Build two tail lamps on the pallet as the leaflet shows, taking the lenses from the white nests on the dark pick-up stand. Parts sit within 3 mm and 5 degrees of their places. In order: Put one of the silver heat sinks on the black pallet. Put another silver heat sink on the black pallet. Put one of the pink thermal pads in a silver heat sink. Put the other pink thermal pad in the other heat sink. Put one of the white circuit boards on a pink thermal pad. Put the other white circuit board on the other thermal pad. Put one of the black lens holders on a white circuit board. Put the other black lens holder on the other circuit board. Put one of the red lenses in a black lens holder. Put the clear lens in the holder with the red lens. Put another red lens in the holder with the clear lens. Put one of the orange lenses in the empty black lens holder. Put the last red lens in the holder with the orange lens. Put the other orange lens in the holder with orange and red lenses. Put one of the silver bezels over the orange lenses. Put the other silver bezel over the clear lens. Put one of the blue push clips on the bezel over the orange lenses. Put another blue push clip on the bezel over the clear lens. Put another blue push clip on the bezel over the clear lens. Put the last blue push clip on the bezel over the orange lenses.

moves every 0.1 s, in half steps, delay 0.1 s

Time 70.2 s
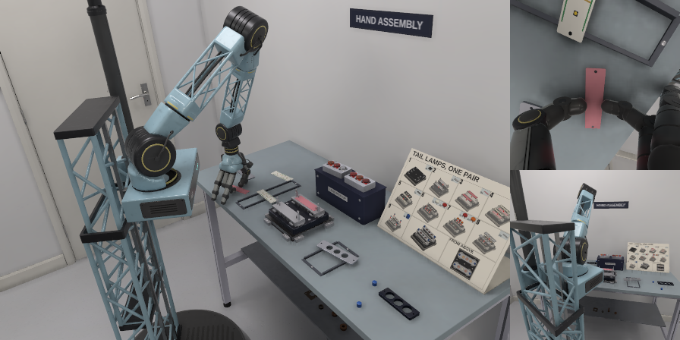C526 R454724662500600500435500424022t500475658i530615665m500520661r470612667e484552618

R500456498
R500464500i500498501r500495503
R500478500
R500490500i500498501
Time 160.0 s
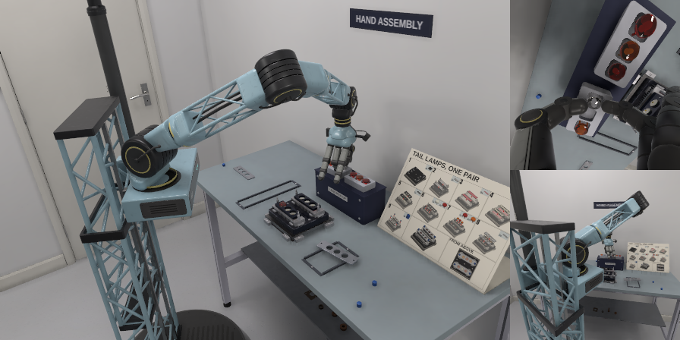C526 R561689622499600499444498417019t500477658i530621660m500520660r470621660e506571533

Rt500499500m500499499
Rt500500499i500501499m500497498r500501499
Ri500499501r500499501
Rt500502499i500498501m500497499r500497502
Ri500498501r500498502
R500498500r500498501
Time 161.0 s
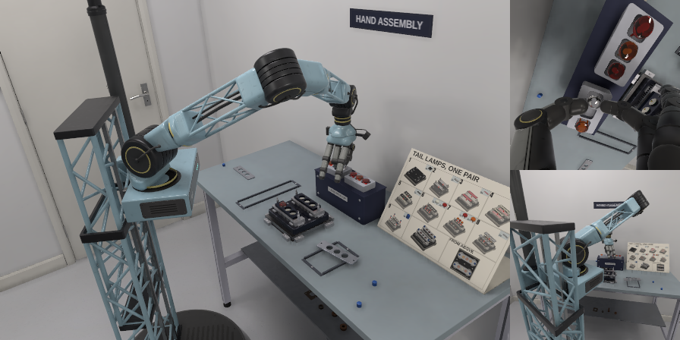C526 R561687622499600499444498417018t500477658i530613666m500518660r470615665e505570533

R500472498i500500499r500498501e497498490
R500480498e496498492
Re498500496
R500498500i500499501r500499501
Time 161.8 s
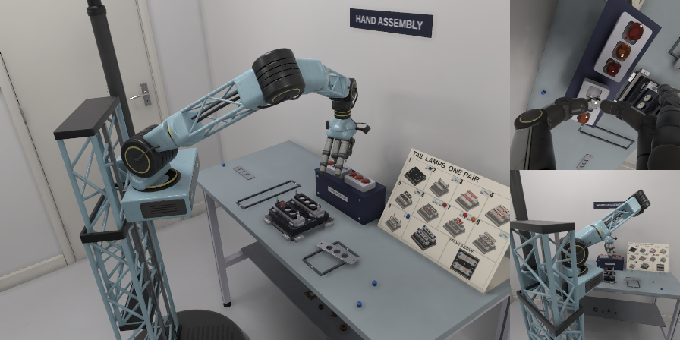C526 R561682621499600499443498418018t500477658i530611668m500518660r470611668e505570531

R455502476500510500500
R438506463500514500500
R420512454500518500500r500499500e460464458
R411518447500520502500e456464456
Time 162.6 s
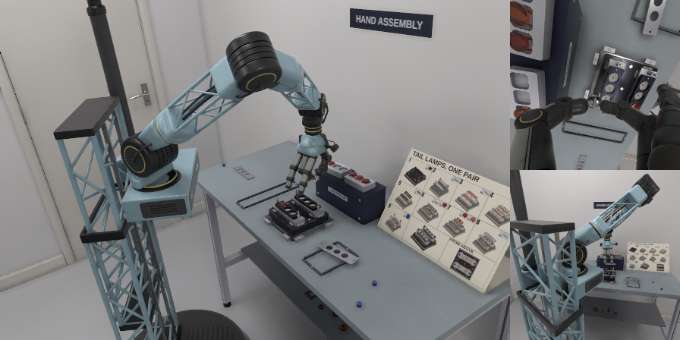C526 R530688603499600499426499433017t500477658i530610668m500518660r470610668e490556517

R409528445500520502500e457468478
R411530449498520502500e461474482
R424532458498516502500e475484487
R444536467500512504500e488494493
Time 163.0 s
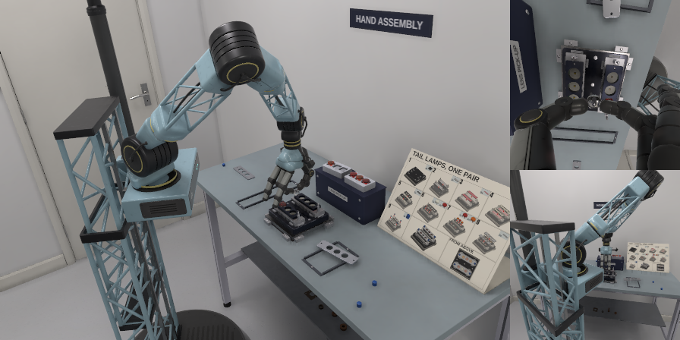C526 R511694592499600498416498445017t500477658i530610668m500518660r470610668e480549512

R465538480500508504500e506506498
R482536491
R494526498
R500518498500500500500
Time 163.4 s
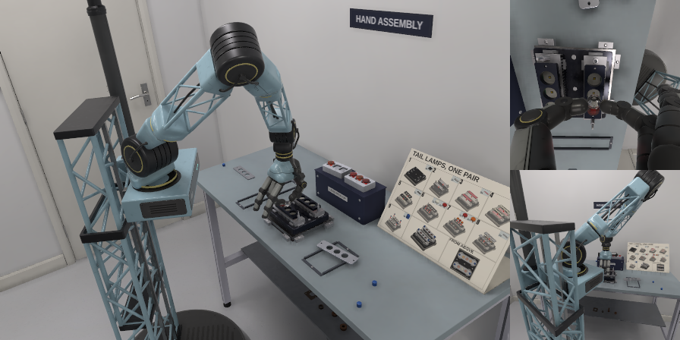C526 R504702588497600498414497449017t500477658i530610668m500518660r470610668e480549512

hold
R500502500
hold
hold
hold
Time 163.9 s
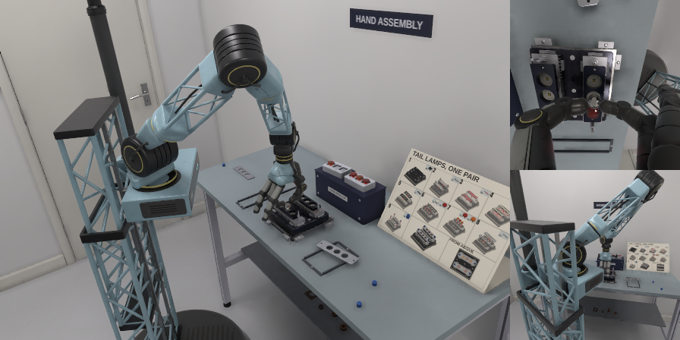C526 R504704588497600498414497449017t500477658i530610668m500518660r470610668e482550512

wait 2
R502498500
R502496502
R502498502
R500502500
R500506500
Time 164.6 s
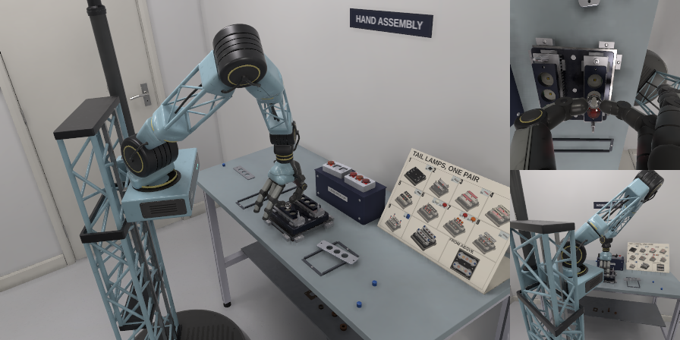C526 R505703588497600498414497449017t500477658i530610668m500518660r470610668e482550512

R500508500
R500510500
R500510500
R500508500
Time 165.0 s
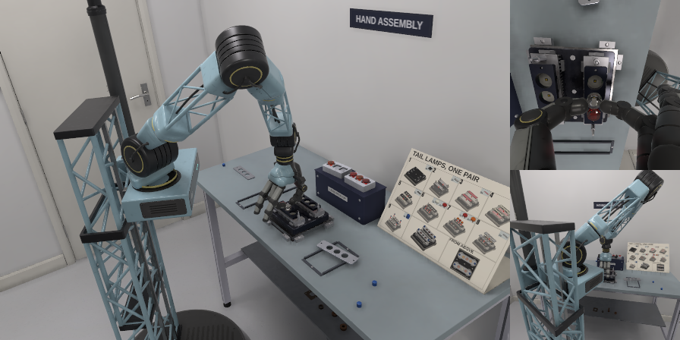C526 R505705588497600498414497449017t500477658i530610668m500518660r470610668e483551513

hold
hold
hold
Rt500501499m500499500
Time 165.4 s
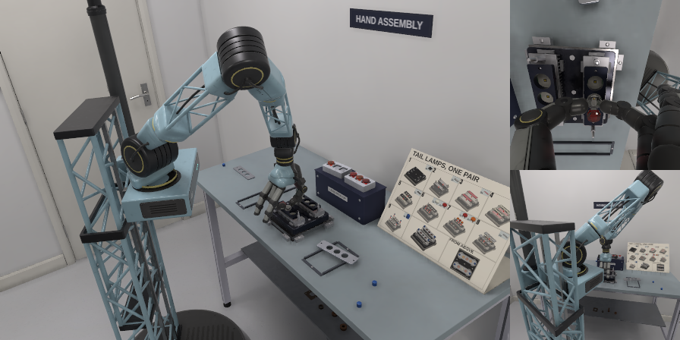C526 R505706588497600498414497449017t500477658i530610668m500518660r470610668e484552513

Rt500501500m500499500
Rt500499500m500501500
hold
Rt500498500m500502500
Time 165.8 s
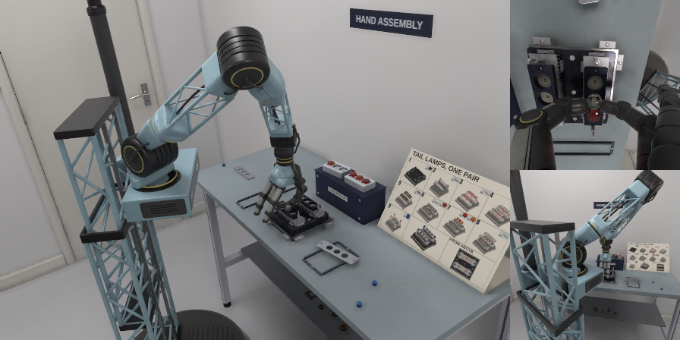C526 R505706588497600498414497449018t500477658i530610668m500518660r470610668e484552513

Rt500495500i500506495m500506500r500506496
Rt500497500i500510492r500510493
Ri500511492r500510493
Ri500508494r500508494
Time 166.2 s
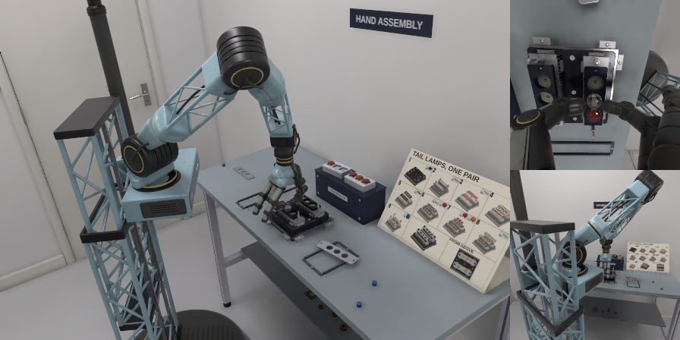C526 R505706588497600498414497449026t500473658i530617663m500523660r470617663e484552513

Ri500505496r500505496
Rr500503497
Ri500503497r500502498
hold
Ri500503497
Ri500504496
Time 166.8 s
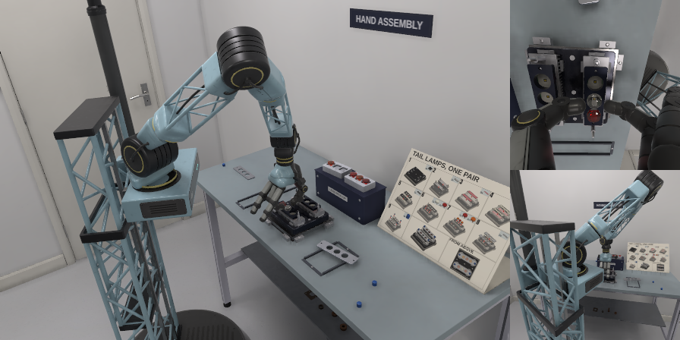C526 R505706588497600498414497449028t500473658i530622659m500524660r470624657e484552513

R500498500i500504496
R500492500
R500482500
R502470500i500503497
R516462501
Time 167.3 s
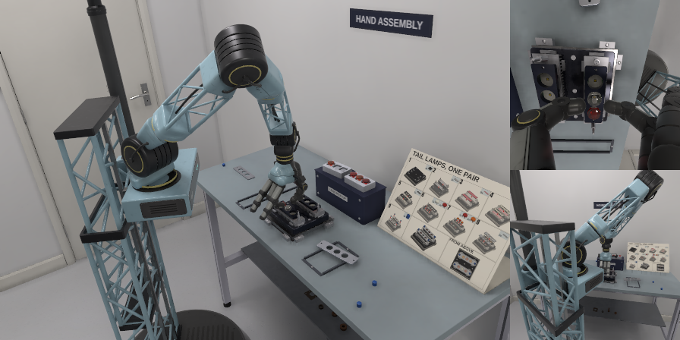C526 R505703588497600498414497449028t500473658i530622659m500524660r470624657e482551513

R538460502500498500500i500503497e485494485
R562462503500496500500e499510484
R586468502500494500500
R602472505500494500500
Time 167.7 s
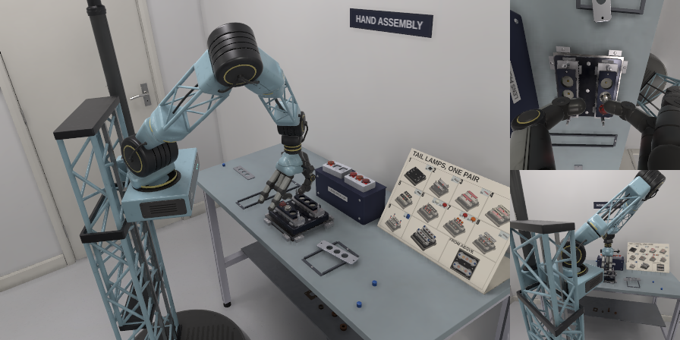C526 R515695589498600498415497447028t500473658i530621660m500524660r470624657e479549510

R608472506500494500500i500503497
R610472506500494500500e532536502
R610474506500494498500e534538504
R610474506500494498500i500503497
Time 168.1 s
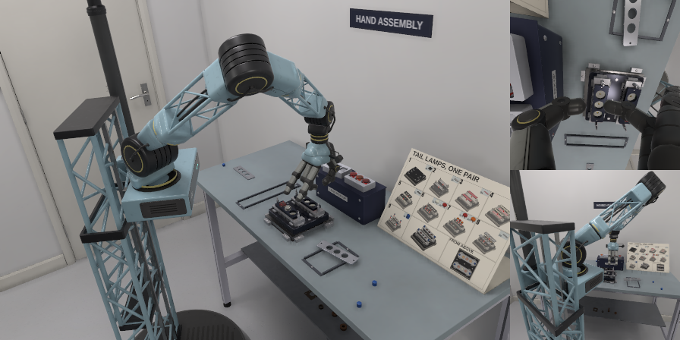C526 R538689590497600498418496443028t500473658i530620661m500524660r470624657e485555510

R610474506500494498500
R608476506500494498500i500503497
R606480506498494498500i500503497e541540524
R594486505498494498500i500503497
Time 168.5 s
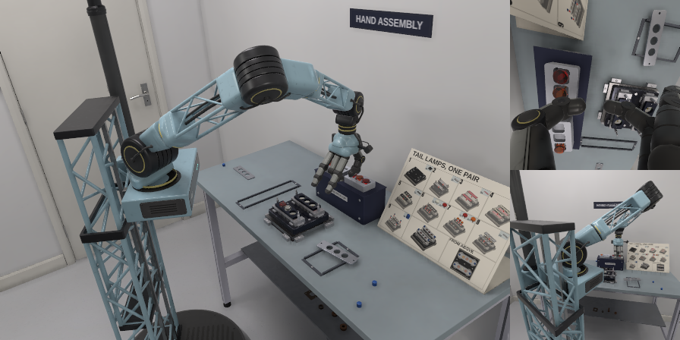C526 R561683592497600499420496440028t500473658i530618662m500524660r470624657e493563513

R574496504500496498500i500503497
R548504501i500503497
R524508499498498496500i500504496
R508508500
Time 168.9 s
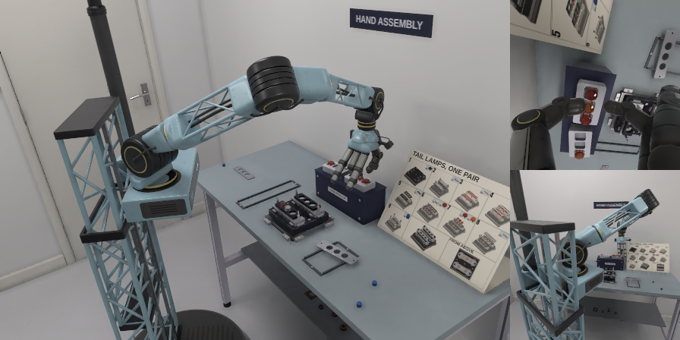C526 R576683593497600498422496437028t500473658i530616665m500524660r470624657e500571518

R500502500500500498500i500506495
R500500500
hold
Ri500505496
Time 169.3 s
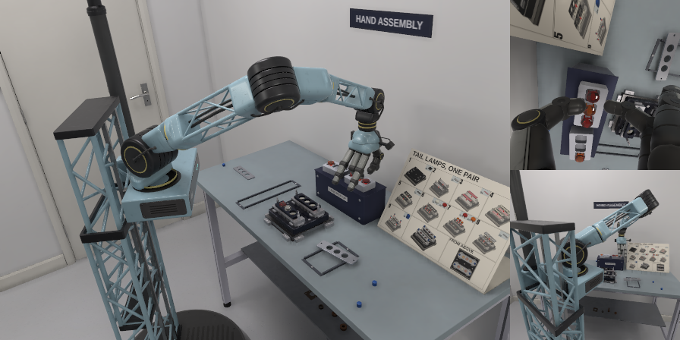C526 R576684593498600498422497437028t500473658i530618663m500524660r470624657e501572518

Ri500505496
Ri500505496
Ri500504496
Ri500503497
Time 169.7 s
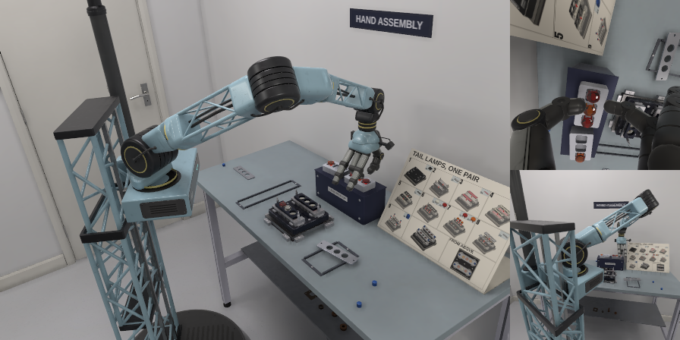C526 R576684593498600498422497437028t500473658i530622659m500524660r470624657e501572518

R498500500500498500500
R498502500500494500500
R500506500500490500500e505516488
R500512502500486500500e509540474
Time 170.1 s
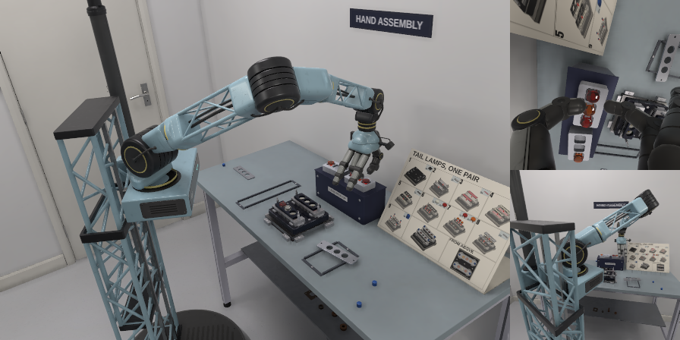C526 R576684593498600498424497435028t500473658i530624657m500524660r470624657e501572518

R500516500500484498500e514574455
R500516500502486498500e515590449
R502518500502490500500e512586459
R500518500500494500500e509562476
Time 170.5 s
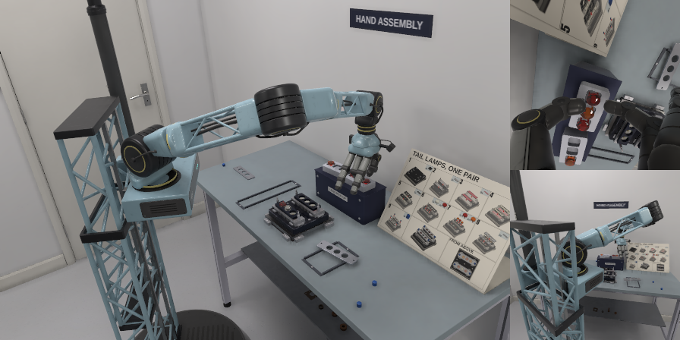C526 R576687593499600499432498427028t500473658i530625657m500524660r470624657e503585510

R500514500e505530490
hold
hold
R500502502
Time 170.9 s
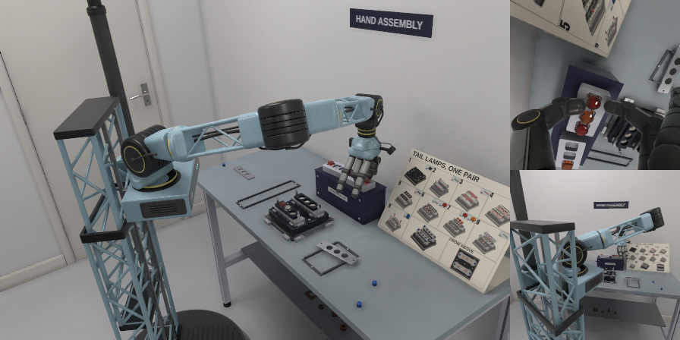C526 R576689593499600499433498426028t500473658i530625657m500524660r470624657e505593507

Rt500504500m500496500
Rt500505500m500495500
Rm500495500
Rt500504500m500495500
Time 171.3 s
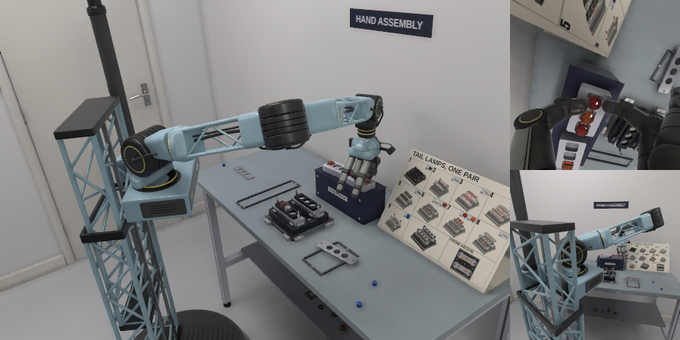C526 R576689593499600499433498426021t500476658i530625657m500521660r470624657e505593507

Rt500498500m500499500
Rt500500499i500497502m500497498r500497502
R500500500i500493506r500493506
R500498500t500502499i500493506m500497499
R500496500i500494505r500494505
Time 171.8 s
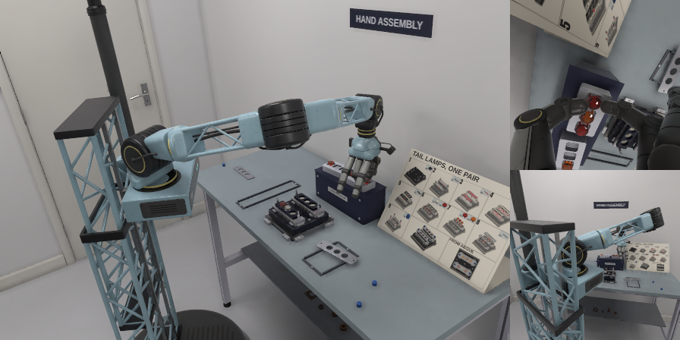C526 R576689593499600499433498426018t500477657i530620660m500518659r470620661e505593507

R500494500i500493505r500493505
R500484500i500494504r500494504e498498498
R498472500i500495503r500495503e496498494
R498468500m500497499e496498494
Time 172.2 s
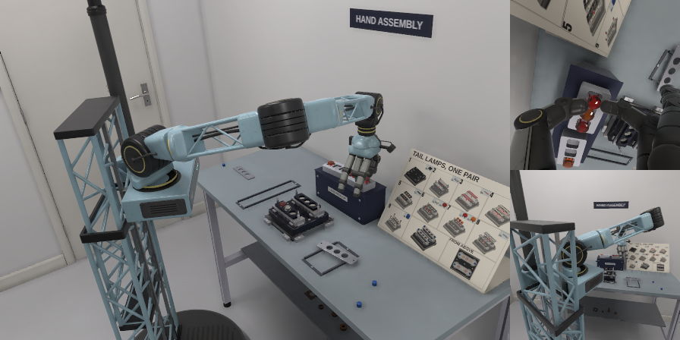C526 R576687593499600499433498426018t500477657i530613666m500518660r470613666e504593507

R500472500e498502496
R500482500
hold
hold
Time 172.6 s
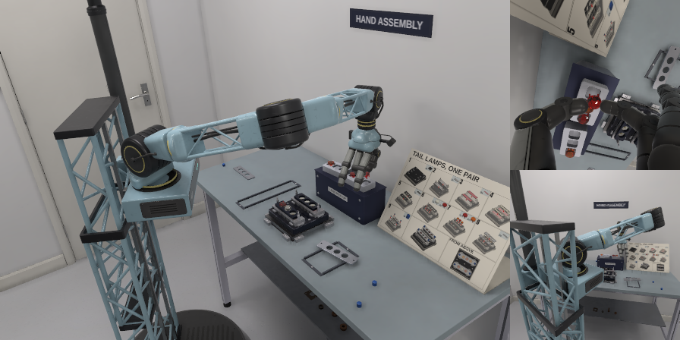C526 R576682593499600499433498426018t500477658i530610667m500518660r470611667e504593506

hold
R492500500
R478498497500502500500
R458498494500506500500
R440502489500508500500e474484469
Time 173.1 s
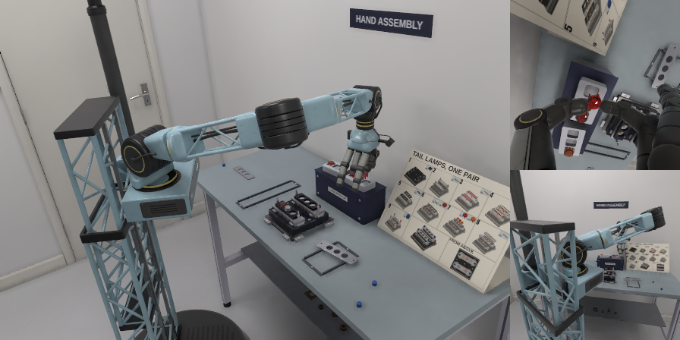C526 R574682593499600499433498426018t500477658i530610667m500518660r470611667e503592505

R421508486500510500500e466484458
R407514485500512502500e462482456
R401520485500512502500e462484458
R401524485500512502500e462486460
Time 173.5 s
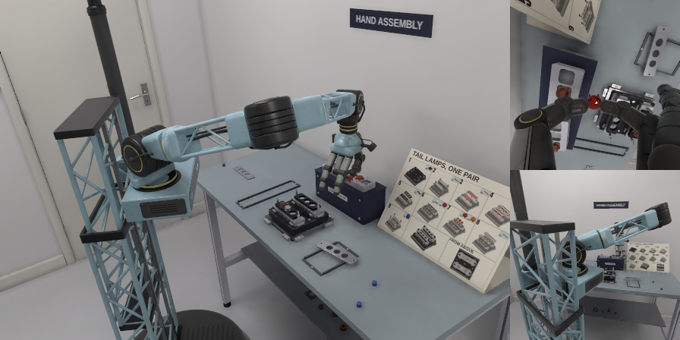C526 R558683590499600498427498432018t500477658i530610667m500518660r470611667e496588497

R401524485500512502500e462486462
R401524485500514502500e464486466
R401524485500514504500e464486466
R401524485500512504500e466488470
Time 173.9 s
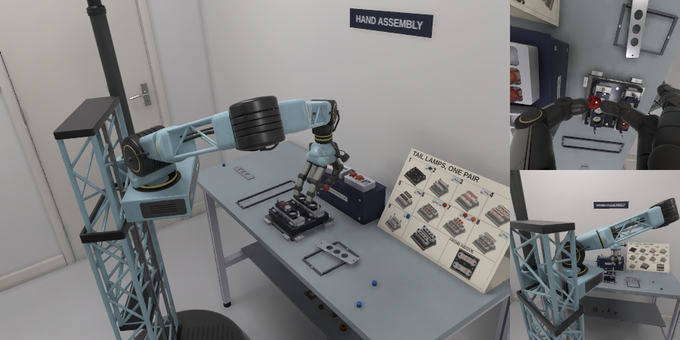C526 R539688587499600498422498438018t500477658i530610667m500518660r470611667e488584488

R405526485500512502500e467490472
R413528485500512502500e471494474
R429530488500508504500e483502481
R446534491500506504500
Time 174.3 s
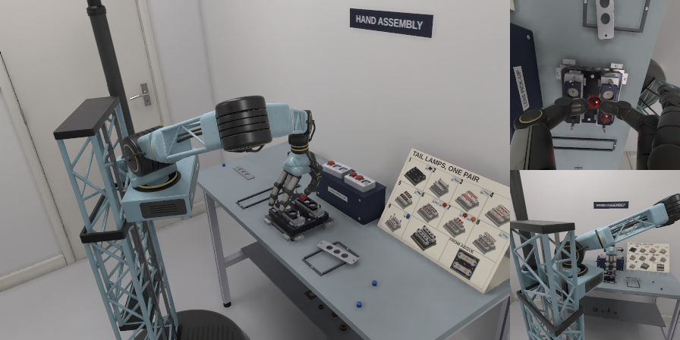C526 R516694583499600498415498447018t500477658i530610667m500518660r470611667e481581482

R468536494
R486532497
R496524500
R500514500500500500500
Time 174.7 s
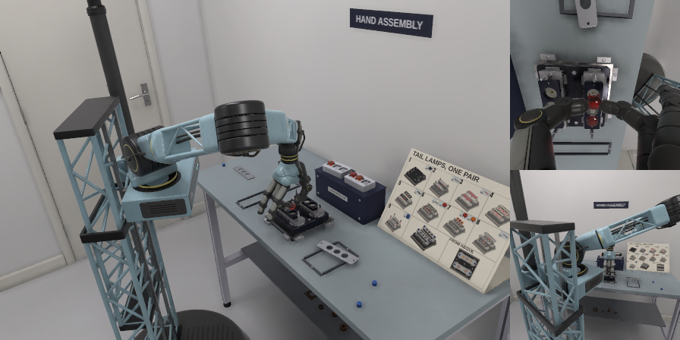C526 R508701581497600498414497449018t500477658i530611667m500518660r470611667e480584481

R500506500
hold
hold
hold
hold
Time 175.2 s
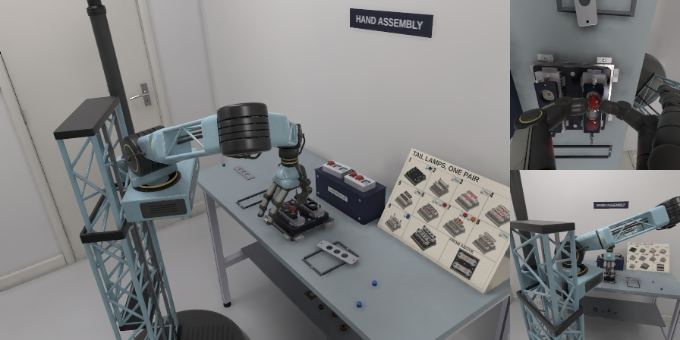C526 R508703581497600498414497449018t500477658i530611667m500518660r470611667e481585481

hold
R500500502
R502502502
R502504502
R500504500
R500504500e500508494
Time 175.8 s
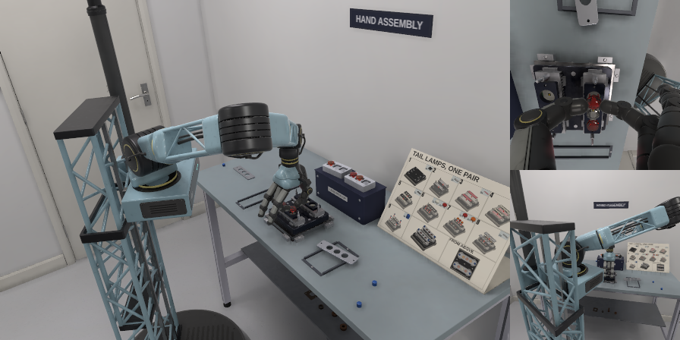C526 R508704581497600498414497449018t500477658i530611667m500518660r470611667e482585481

R500506500e502512496
R500510500
R500512500
hold
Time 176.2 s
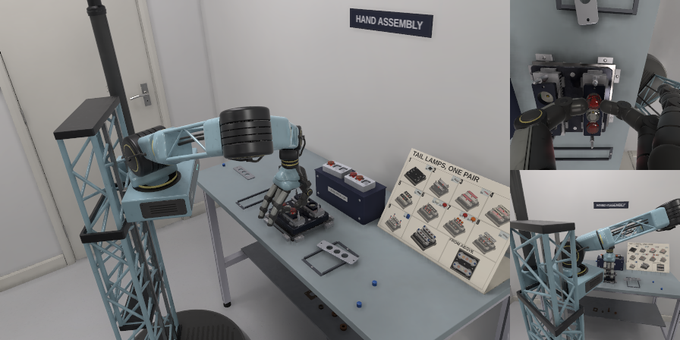C526 R508706581497600498414497449018t500477658i530611667m500518660r470611667e482587481

R500502500
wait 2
Rm500499500
R500502500t500501500m500499500
Rt500499500m500501500
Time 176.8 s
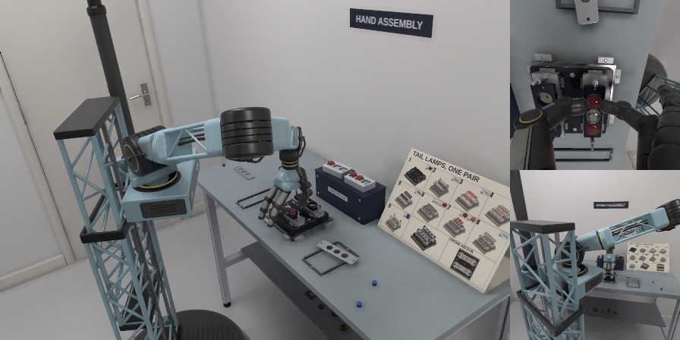C526 R509706581497600498414497449018t500477658i530611667m500518660r470611667e483587481

hold
Rt500498500m500502500
Rt500495500i500506496m500506500r500506496
Rt500497500i500510493r500510493
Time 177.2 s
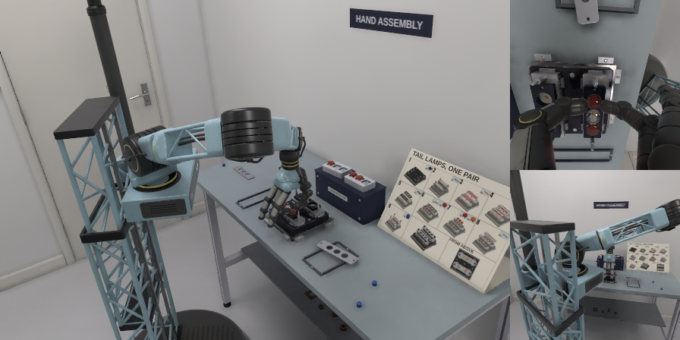C526 R509706581497600498414497449019t500476658i530611667m500519660r470611667e483587481

Ri500510493r500510493
Ri500508494r500508494
Ri500505496r500505496
R500498500
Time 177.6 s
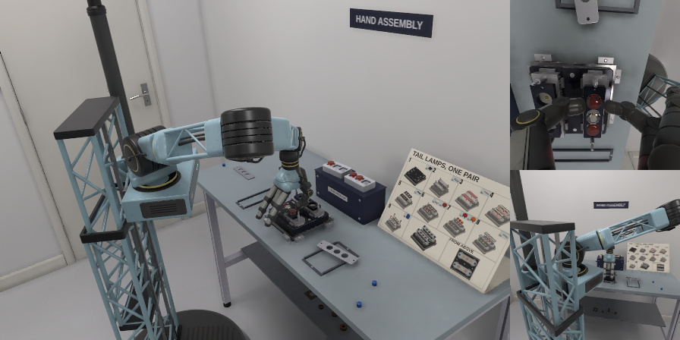C526 R509706581497600498414497449027t500473657i530620661m500524660r470620660e483587481

R500494500i500501499r500501499
R500482500i500501499r500501499
R498468500
R498462500e484480495
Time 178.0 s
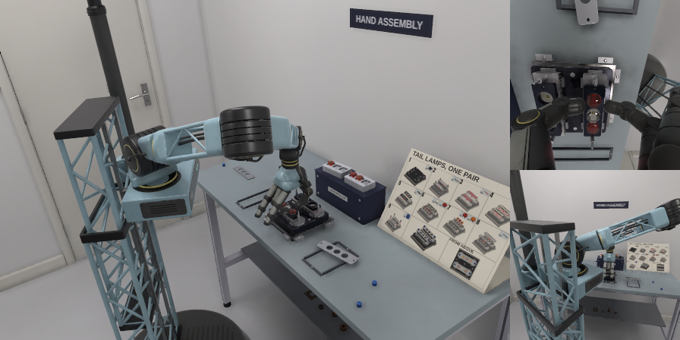C526 R509705581497600498414497449028t500473657i530624658m500525660r470624657e482586481

R500468500
R502480500
R500490500
hold
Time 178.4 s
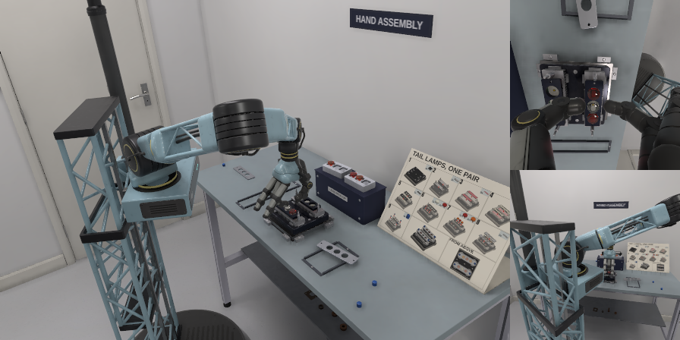C526 R509698581498600498414497449028t500473658i530625657m500525660r470625657e479582481

R500500500
hold
R504498504
R509496513
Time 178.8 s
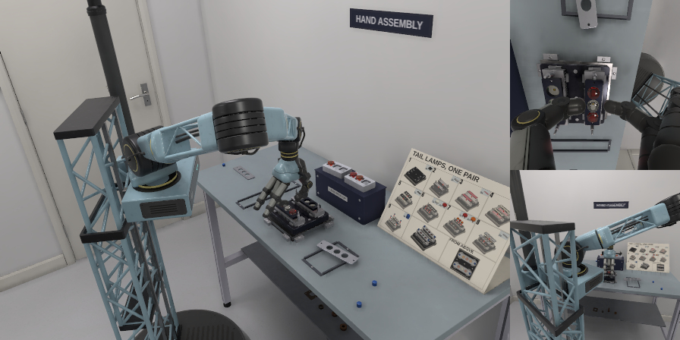C526 R509698581497600498414497449028t500473658i530625657m500525660r470625657e479582481

R521492525500496500500
R534486540500494500500
R547480557500492500500e548508545
R558476571500490500500e557512555
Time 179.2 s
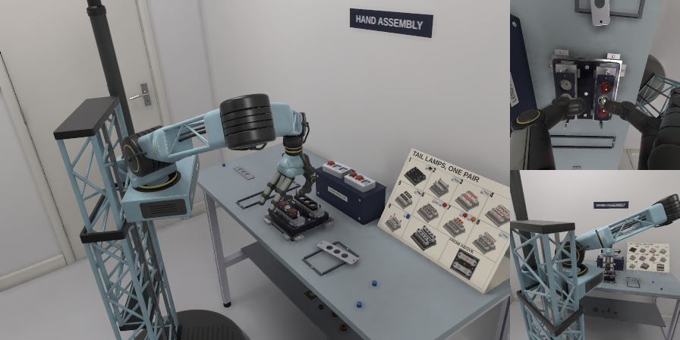C526 R514695588497600498415497447028t500473658i530625657m500525660r470625657e484581485

R562476577500490500500e559508563
R564474579500490498500e555506567
R564472577500488498500
R564474577500488498500
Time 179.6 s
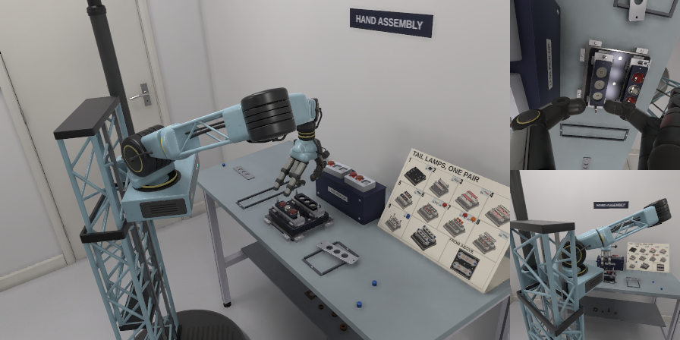C526 R527690605497600498420496440028t500473658i530625657m500525660r470625657e496584499

R566474580502490498500e546510571
R564474579502490498500e544514570
R562476575500490498500e540514572
R560482573500490498500
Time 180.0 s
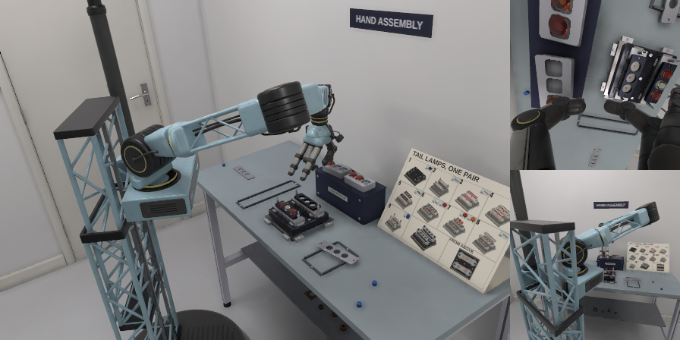C526 R541684622497600498425496434028t500473658i530625657m500525660r470625657e506586515

R551488563500492498500
R540496546500494498500
R524502529502496498500
R513506515
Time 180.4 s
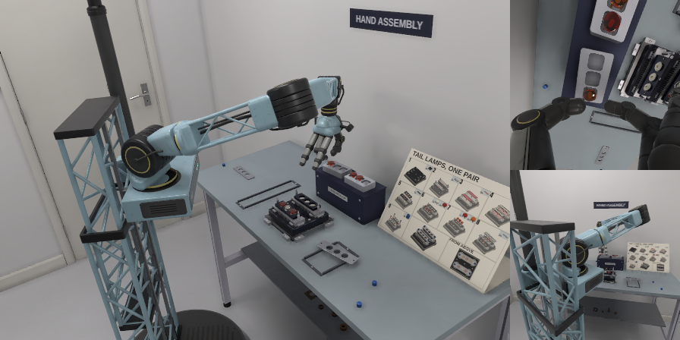C526 R551683634497600497429496430028t500473658i530625657m500525660r470625657e512588529

R504506502
R500504500
hold
hold
